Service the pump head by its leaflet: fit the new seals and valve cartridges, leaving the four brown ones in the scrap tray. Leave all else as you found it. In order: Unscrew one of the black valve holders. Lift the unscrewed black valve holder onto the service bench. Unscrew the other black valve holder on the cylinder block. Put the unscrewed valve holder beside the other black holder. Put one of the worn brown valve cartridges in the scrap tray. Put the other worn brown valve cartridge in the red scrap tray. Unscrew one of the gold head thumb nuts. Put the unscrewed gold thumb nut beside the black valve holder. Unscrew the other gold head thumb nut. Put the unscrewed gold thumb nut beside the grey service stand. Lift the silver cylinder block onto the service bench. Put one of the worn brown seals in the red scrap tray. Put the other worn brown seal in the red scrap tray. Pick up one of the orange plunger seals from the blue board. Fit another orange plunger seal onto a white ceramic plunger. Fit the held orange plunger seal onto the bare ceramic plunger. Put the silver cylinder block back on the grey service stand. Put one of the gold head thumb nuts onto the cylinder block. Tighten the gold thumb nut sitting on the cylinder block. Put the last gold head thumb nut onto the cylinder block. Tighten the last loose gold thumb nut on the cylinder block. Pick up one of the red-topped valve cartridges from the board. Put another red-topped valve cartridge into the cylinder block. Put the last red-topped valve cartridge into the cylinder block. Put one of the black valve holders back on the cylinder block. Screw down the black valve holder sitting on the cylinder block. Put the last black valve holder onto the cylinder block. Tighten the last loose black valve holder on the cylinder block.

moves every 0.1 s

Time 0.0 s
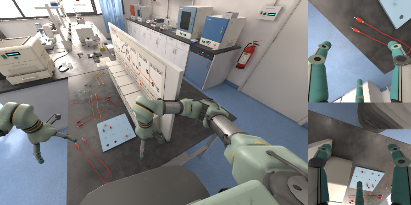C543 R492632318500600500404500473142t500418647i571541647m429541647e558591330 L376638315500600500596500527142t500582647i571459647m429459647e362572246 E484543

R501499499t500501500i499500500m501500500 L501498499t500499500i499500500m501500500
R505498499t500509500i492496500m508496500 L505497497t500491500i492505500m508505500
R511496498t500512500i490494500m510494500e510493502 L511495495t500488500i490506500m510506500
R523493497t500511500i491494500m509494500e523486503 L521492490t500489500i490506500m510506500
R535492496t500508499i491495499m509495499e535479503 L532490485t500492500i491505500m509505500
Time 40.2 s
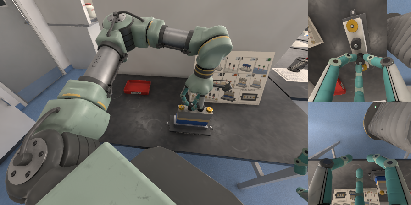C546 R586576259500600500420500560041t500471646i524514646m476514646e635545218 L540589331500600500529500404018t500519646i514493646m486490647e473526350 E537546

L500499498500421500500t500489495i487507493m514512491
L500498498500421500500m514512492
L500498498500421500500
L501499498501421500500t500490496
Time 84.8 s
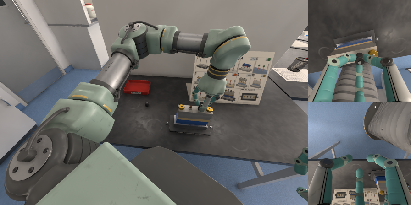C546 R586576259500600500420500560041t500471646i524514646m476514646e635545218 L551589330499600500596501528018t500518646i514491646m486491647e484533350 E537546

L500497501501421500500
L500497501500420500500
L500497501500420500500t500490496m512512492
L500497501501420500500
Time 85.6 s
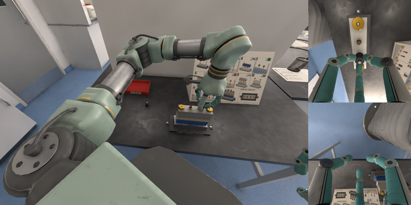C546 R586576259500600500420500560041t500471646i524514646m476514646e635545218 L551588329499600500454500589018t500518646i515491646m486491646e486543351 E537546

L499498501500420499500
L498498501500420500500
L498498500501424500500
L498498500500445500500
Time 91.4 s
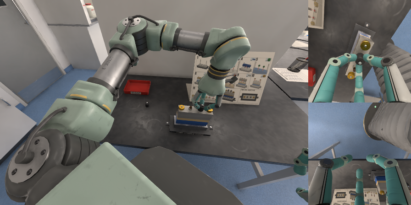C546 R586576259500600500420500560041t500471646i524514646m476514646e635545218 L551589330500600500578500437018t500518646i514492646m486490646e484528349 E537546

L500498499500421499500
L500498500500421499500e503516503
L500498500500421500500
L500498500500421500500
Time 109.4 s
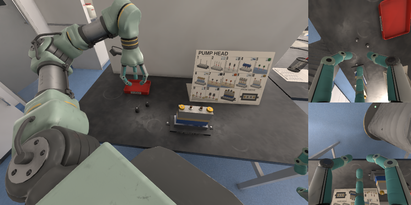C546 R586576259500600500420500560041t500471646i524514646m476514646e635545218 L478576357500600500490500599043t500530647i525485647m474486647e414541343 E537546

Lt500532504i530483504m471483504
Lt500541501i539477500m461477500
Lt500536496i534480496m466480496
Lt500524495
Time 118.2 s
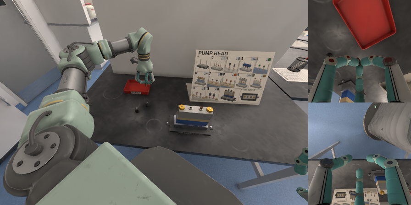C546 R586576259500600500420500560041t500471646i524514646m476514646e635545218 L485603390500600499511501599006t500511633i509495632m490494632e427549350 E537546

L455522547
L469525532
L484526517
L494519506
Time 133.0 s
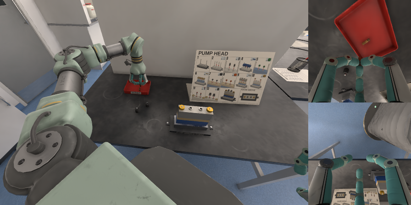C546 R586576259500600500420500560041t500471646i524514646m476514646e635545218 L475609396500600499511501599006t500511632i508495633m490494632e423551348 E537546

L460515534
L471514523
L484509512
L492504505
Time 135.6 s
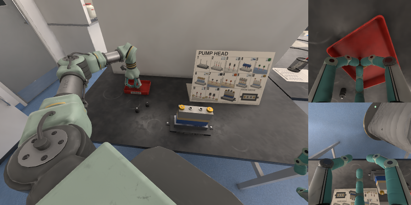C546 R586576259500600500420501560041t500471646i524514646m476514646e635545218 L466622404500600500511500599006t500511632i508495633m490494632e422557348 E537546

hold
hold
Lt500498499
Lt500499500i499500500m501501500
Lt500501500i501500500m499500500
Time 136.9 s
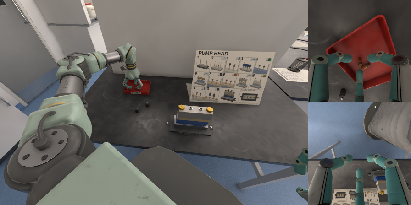C546 R586576259500600500420501560041t500471646i524514646m476514646e635545218 L466622404500600500511500599042t500530634i525486633m475486633e422557348 E537546

Lm499499500
hold
L500496499
L500494499
L500491499
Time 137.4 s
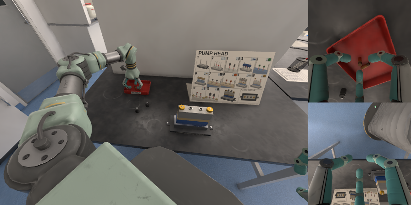C546 R586576259500600500420501560041t500471646i524514646m476514646e635545218 L466622404500600500511500599044t500530633i526485633m474485633e422557348 E537546

L500489499
L500485498
L500483498
L500481498
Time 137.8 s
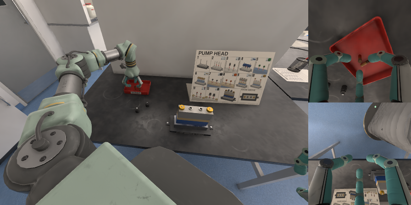C546 R586576259500600499420501560041t500471646i524514646m476514646e635545218 L466618404500600500511500599044t500530633i526485633m474485633e422555348 E537546

L500481499
L500486498
hold
hold
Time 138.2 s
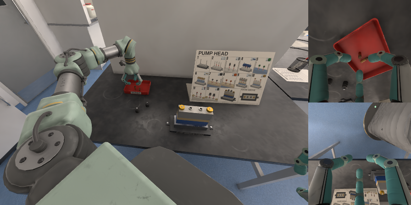C546 R586576259500600500420501560041t500471646i524514646m476514646e635545218 L466614404500600500511500599044t500530633i526485633m474485633e422554348 E537546

hold
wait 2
L500497499
L500491498
L498483497
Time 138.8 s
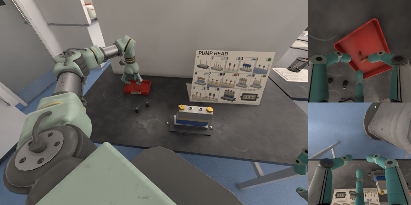C546 R586576259500600500420501560041t500471646i524514646m476514646e635545218 L466613404500600500511500599044t500530633i526485633m474485633e422553348 E537546

L494475491
L488468483
L481461474
L477454467
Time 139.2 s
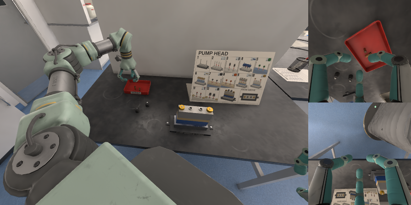C546 R586576259500600499420501560041t500471646i524514646m476514646e635545218 L462603398500600500511500599044t500530633i526485633m474485633e417550345 E537546

L472448463
L470445460
L472446461
L475450463
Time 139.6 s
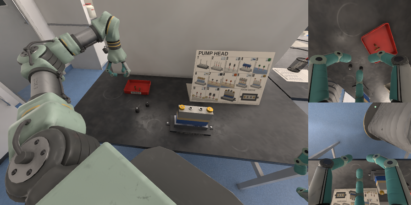C546 R586576259500600500420501560041t500471646i524514646m476514646e635545218 L453586387500600501511499599044t500530633i526485633m474485633e406545338 E537546

L480459469
L484469476
L490480485
hold
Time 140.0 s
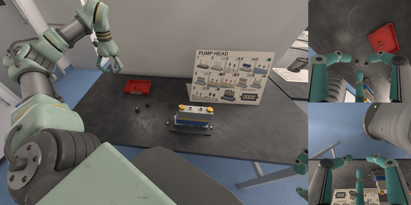C546 R586576259500600500420501560041t500471646i524514646m476514646e635545218 L448577380500600501511499599044t500530633i526485633m474485633e401544334 E537546

L498495496
hold
hold
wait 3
Lt500506505i505497505m494497505
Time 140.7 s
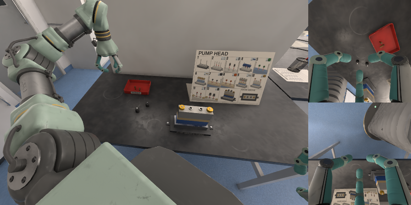C546 R586576259500600500420501560041t500471646i524514646m476514646e635545218 L447576379500600500511500599044t500530633i526485633m474485633e400543334 E537546

Lt500520513i519489513m481489513
Lt500535515i530482515m469483515
Lt500544508i535479509m465480509
Lt500533502i528484502m473484502
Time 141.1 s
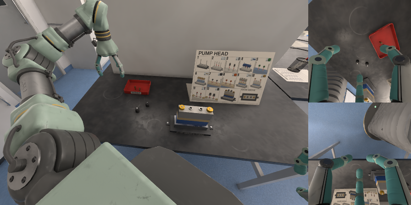C546 R586576259500600500420501560041t500471646i524514646m476514646e635545218 L447576379500600500511500599122t500571648i559466649m441466648e400543334 E537546

Li517490498m483490498
Lt500506499
hold
L501498498500502500500t500495500i497502500m504502500
L507498495500507500500t500486500i490506500m511506500
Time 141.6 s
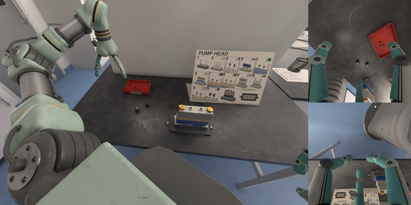C546 R586576259500600500420501560041t500471646i524514646m476514646e635545218 L447576379500600500512500599142t500581647i570459647m430460647e400543334 E537546

L514498491500515500500t500488500i490506500
L525500484500527500500t500491499i491505499m509506499
L536501478500539500500t500495499i491505499m509506499
L548502471500551500500t500496500i490506500m510506500
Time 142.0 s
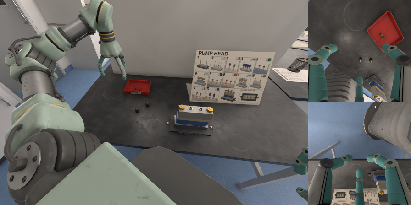C546 R586576259500600500420501560041t500471646i524514646m476514646e636545218 L454577376500600500536500593116t500567647i557467646m443467646e402543335 E537546

L557502465500559500500t500495500i489506500m511506500
L562503461500564500500t500493500i489506500m512506500
L564504460500566500500t500492500i489506500m511506500
L565505460500567499500t500492500i489506500m511506500
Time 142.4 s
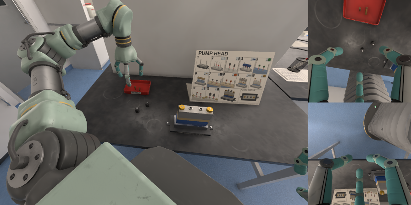C546 R586576259500600499420501560041t500471646i524514646m476514646e635545218 L473578365499600501587501550092t500559647i545474646m456475646e410540340 E537546

L566506460499568499500t500492500i490506500m511506500
L566506460499568499500t500491500i490506500m510506500
L567506460499568499500t500491500i490506500m510506500
L566506460500568499500t500489500i490506500m510506500
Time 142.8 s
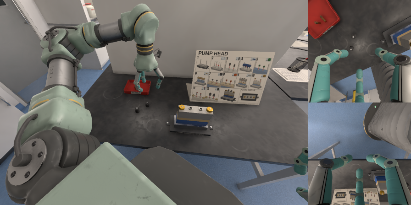C546 R586576259500600499420501560041t500471646i524514646m476514646e635545218 L494580352499600500597501476067t500549647i533481647m468481646e426536348 E537546

L566505460500568499500t500488500i490506500m510506500
L565505460500568499500t500488500i496503500m504502500
L565505461499567500500t500488500i496503500m504502500
L561505464499562500500t500488500i497502500
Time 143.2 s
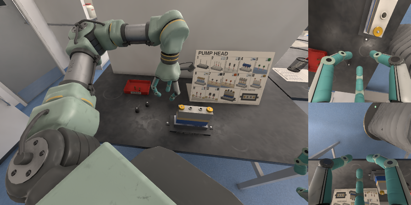C546 R586576259500600500420501560041t500471646i524514646m476514646e635545218 L515582340500600501554500416045t500535647i525486647m476486646e447532352 E537546

L554505468499556500500t500498499i494503499m505503499
L537511477500544499500t500497500i498501500m501501500
L521518486500531499500t500497499i497502499m503502499
L507522494500518499500t500490498i492505497m508505497
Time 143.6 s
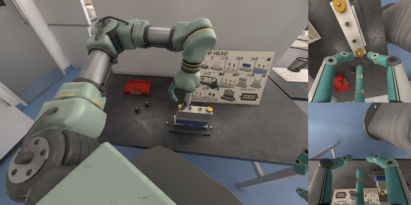C546 R586576259500600500420500560041t500471646i524514646m476514646e635545218 L529586332500600500502500400036t500529646i521488646m479488646e463531353 E537546

L501521497t500499500i499500500m500501500
L499514499t500496499i495502498m504503498
Lt500502501i505497502m495497502
Lt500501501
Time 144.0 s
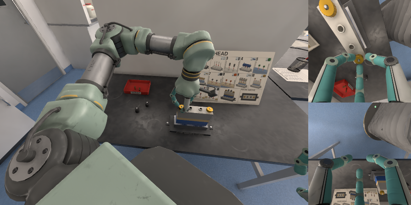C546 R586576259500600500420500560041t500471646i524514646m476514646e635545218 L530591331500600500495500400027t500524645i517490645m482490645e464534354 E537546

Li506497502m495497502
Li503498501
Li501499500
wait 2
L498499500
R499499499
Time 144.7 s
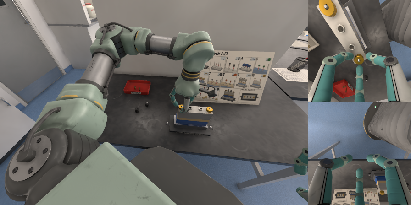C546 R586576259500600500420500560041t500471646i524514646m476514646e635545218 L530592332500600500495500400035t500526647i522487646m478487647e464534354 E537546

hold
hold
hold
L500500500500498500500t500495500i496502500m504502500
L500500500500496500500
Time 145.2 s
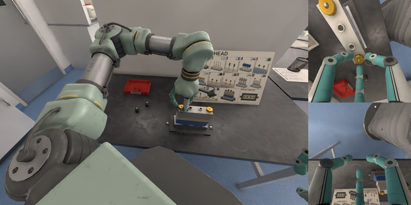C546 R586576259500600500420500560041t500471646i524514646m476514646e635545218 L530592332500600500496500400032t500524647i521488647m479488647e463534354 E537546

L501501500500494500500t500495500i496502500m504502500
L500500499500492500500t500495500i496503500m504502500
L500500499500481500500t500495500i496503500m504502500
L499500499500469500500t500495500i496503500m504503500
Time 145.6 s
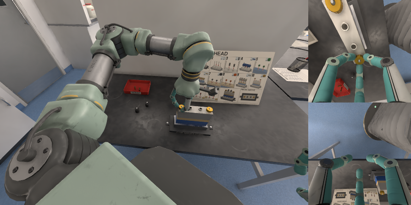C546 R586576259500600500420500560041t500471646i524514646m476514646e635545218 L530592332500600500509500400023t500519647i517490647m484490647e464535354 E537546

L499500499500459500500t500500499i499500500m504503500
L499500499500455500500t500498499i498501499m502501499
L499500499500453500500t500494497i492502496m507505496
L499500499500453500500t500489496i487505494m511509493
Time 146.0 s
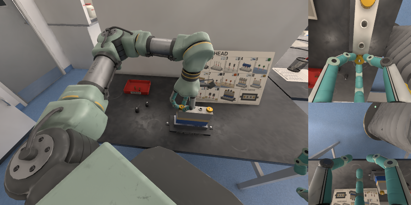C546 R586576259500600500420500560041t500471646i524514646m476514646e635545218 L530592332500600500555500417020t500518646i517492646m485490647e464537354 E537546

L499499500500453500500t500488495i485506493m513511492
L499499500500455500500
L499499500501467500500t500493497i489503496m507507496
L499499500t500491496i488504495m510507495
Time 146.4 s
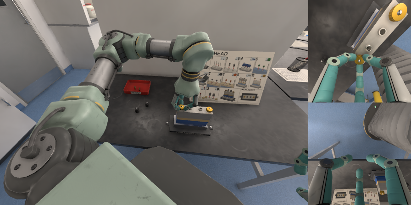C546 R586576259500600500420500560041t500471646i524514646m476514646e635545218 L530592332500600500584500446018t500517646i516492646m485492646e464540355 E537546

Lt500490496i487505494m511507494
L499499500500498500500t500489495i486506493m513508493
hold
hold
